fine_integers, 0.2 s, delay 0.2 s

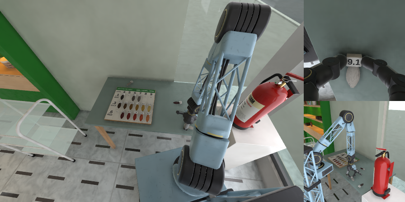R 406 -189 24, 0 0 -100, 82 -57 0, 23, tips 0 -25 176, 30 121 160, 0 22 178, -30 122 159. Camera 14 186 916, 61 -14 -78, -23 -97 0
40603,-18853,2388,-27773,-14617,-37,2325,0,-2497,17561,3034,12113,15968,0,2158,17767,-3034,12193,15949

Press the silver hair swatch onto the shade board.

41092,-18602,5195,-27908,-14372,-42,755,0,-966,17045,3034,10779,16877,0,169,17021,-3034,10914,16931
